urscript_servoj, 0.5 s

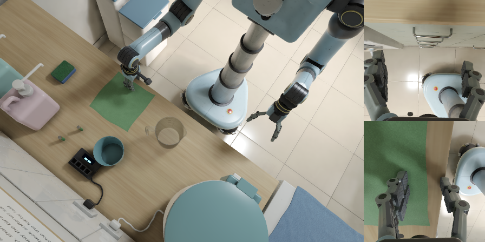R joints 29 11 69 10 -98 83, 530 -332 909, 1 0 -100, -100 -6 -1, 50. L joints -8 8 131 6 -95 5, 394 262 1007, 47 0 -88, -1 -100 0, 104. Torso joints 600. Camera 860 88 2027, -27 -11 -96, -59 80 8
servoj([0.5072, 0.1904, 1.2085, 0.1723, -1.7073, 1.4452]) # right
rq_move(132) # right
servoj([-0.1331, 0.1346, 2.2930, 0.1120, -1.6620, 0.0813]) # left
rq_move(0) # left
set_torso([0.600])

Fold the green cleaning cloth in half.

servoj([0.3644, 0.2221, 1.4161, 0.2230, -1.7726, 1.4716]) # right
rq_move(133) # right
servoj([-0.1316, 0.1346, 2.2913, 0.1119, -1.6623, 0.0810]) # left
